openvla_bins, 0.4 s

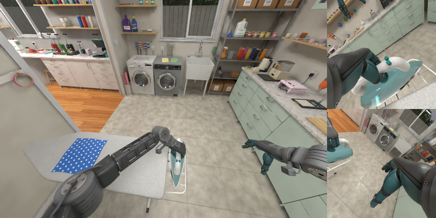R 411 224 497, 0 75 66, -10 -66 75, 96, tips 15 -12 123, 21 106 124, 4 106 125, -13 107 122. L 87 290 666, 0 75 66, -99 -9 11, 1, tips 15 -38 122, 21 -56 124, 4 -51 123, -12 -56 121. Base. Head -6 41. Camera 1665, 0 -75 -66

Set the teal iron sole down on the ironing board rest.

128 128 128 128 128 128 255 128 128 128 128 128 128 128 128 128 128 128 128 128 137 136 127 130 128 0 128 128 128 128 128 128 128 128 128 128 128 128 128 128 128 128 128
